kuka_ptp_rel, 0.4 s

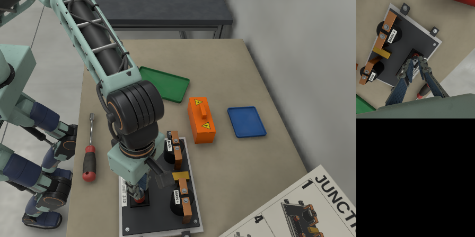R joints 11 48 -45 70 33 74 -21, 519 -348 85, 0 0 -100, -55 -83 0, 16. Torso joints 297. Camera 555 -620 674, 7 63 -77, 100 0 9

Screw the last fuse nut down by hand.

PTP_REL {A1 4.30, A2 -2.66, A3 8.52, A4 0.14, A5 -6.50, A6 -1.98, A7 -42.24}
SET_torso({t1 -0.9})
